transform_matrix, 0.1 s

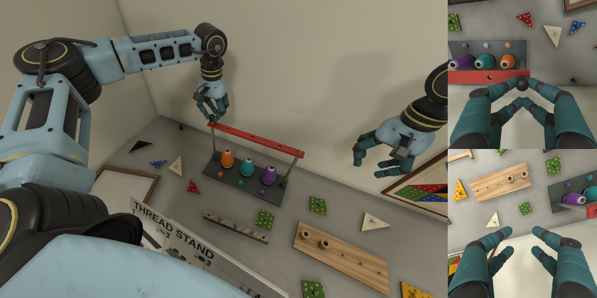R 513 -167 275, 0 0 -100, 25 97 0, 30, tips 19 -23 131, 19 23 131, -19 23 131, -19 -22 131. L 520 287 251, 0 0 -100, -1 100 0, 12, tips 19 14 130, 19 -14 130, -19 -4 130, -19 6 130. Base. Head 28 50. Camera 122 37 630, 56 30 -77, 47 -88 0
right matrix: -0.969 0.248 -0.001 0.513 0.248 0.969 -0.001 -0.167 0.000 -0.001 -1.000 0.275; gripper: 0.030; thumb: 0.019 -0.023 0.131; index: 0.019 0.023 0.131; middle: -0.019 0.023 0.131; ring: -0.019 -0.022 0.131
left matrix: -1.000 -0.015 0.002 0.520 -0.015 1.000 -0.004 0.287 -0.002 -0.005 -1.000 0.251; gripper: 0.012; thumb: 0.019 0.014 0.130; index: 0.019 -0.014 0.130; middle: -0.019 -0.004 0.130; ring: -0.019 0.006 0.130
base: 0.000 0.000 0.000
head: 0.492 0.876

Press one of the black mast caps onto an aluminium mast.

right matrix: -0.969 0.248 -0.001 0.513 0.248 0.969 -0.001 -0.167 0.000 -0.002 -1.000 0.275; ring: -0.019 -0.021 0.130
left matrix: -1.000 -0.015 0.003 0.520 -0.015 1.000 -0.005 0.287 -0.003 -0.005 -1.000 0.248; gripper: 0.000; thumb: 0.019 -0.007 0.120; index: 0.019 0.020 0.107; middle: -0.019 0.029 0.105; ring: -0.019 -0.026 0.106
head: 0.489 0.876
